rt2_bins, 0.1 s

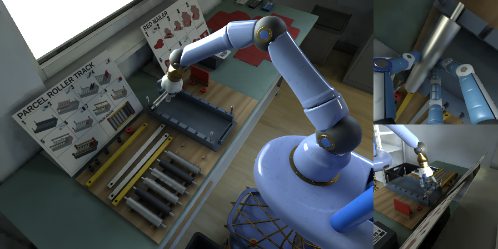R 690 -30 70, 29 -2 -96, -96 0 -29, 16, tips 0 -36 146, 5 3 145, -5 3 145. Base. Camera 172 580 900, 34 -50 -79, -83 -56 0

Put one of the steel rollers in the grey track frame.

0 128 128 124 128 128 128 206 128 128 128 128 128 128 128 128 128 128 128 128
